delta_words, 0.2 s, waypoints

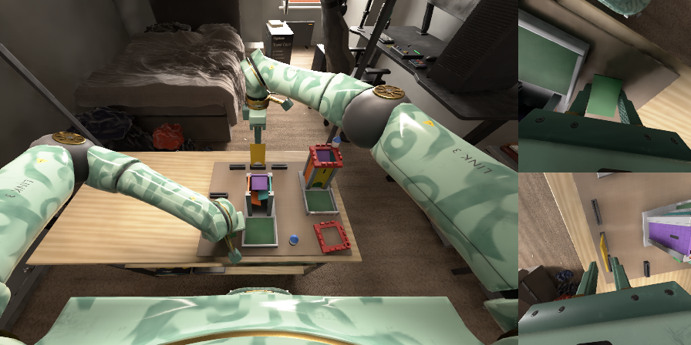R -4 398 453, 0 100 0, -1 0 -100, 26. L -102 556 191, -6 97 24, -97 0 -23, 46. Base. Head 0 53. Camera 586, 0 80 60, 100 0 0

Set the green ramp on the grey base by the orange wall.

R right 0 tipaway 0 L up 3 close 10 B500500500 E501500
